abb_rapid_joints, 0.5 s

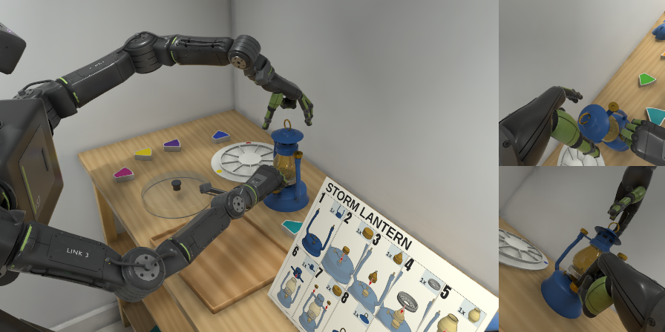R joints 55 -4 -66 57 -163 10 -149, 620 215 68, 46 52 -72, 48 53 70, 0, tips 21 44 81, 17 49 125, 6 44 74, -10 40 66, -22 38 60. L joints 107 37 -98 70 77 -69 44, 656 254 240, 0 0 -100, -99 -14 0, 96, tips 15 10 124, 24 -104 125, 7 -104 126, -10 -40 65, -21 -39 59. Torso joints 362. Base. Camera 482 -962 870, 5 85 -53, 100 -7 -2
T_ROB_R: MoveAbsJ [55.5,-3.9,-66.3,56.9,-163.1,10.0,-148.7], vmax, fine, tool0;
T_ROB_R: g_MoveTo 0.0;
T_ROB_R: Set_thumb [21.1,43.8,80.6];
T_ROB_R: Set_index [16.8,49.4,125.0];
T_ROB_R: Set_middle [5.7,43.9,74.2];
T_ROB_R: Set_ring [-10.1,40.3,66.2];
T_ROB_R: Set_little [-22.1,38.5,59.8];
T_ROB_L: MoveAbsJ [107.3,36.7,-98.3,69.6,77.1,-69.0,43.9], vmax, fine, tool0;
T_ROB_L: g_MoveTo 96.0;
T_ROB_L: Set_thumb [14.8,10.0,123.7];
T_ROB_L: Set_index [24.0,-103.9,124.6];
T_ROB_L: Set_middle [6.8,-104.5,125.7];
T_ROB_L: Set_ring [-9.6,-40.1,64.9];
T_ROB_L: Set_little [-21.3,-39.1,58.7];
Set_torso [362.4];
Set_base [0.0,0.0,0.0];

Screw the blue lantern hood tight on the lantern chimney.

T_ROB_R: MoveAbsJ [55.1,-4.4,-67.1,54.6,-162.9,9.4,-148.8], vmax, fine, tool0;
T_ROB_R: Set_thumb [21.1,43.9,80.6];
T_ROB_R: Set_index [19.9,34.2,118.3];
T_ROB_R: Set_ring [-10.3,39.5,66.5];
T_ROB_R: Set_little [-21.8,39.1,60.3];
T_ROB_L: MoveAbsJ [114.3,38.9,-97.1,77.6,79.5,-76.7,47.6], vmax, fine, tool0;
T_ROB_L: Set_thumb [14.9,9.9,124.0];
T_ROB_L: Set_index [24.0,-104.4,125.6];
T_ROB_L: Set_middle [6.8,-104.3,125.7];
T_ROB_L: Set_ring [-9.6,-40.2,65.7];
T_ROB_L: Set_little [-21.0,-39.2,58.9];
Set_base [0.0,0.1,0.0];
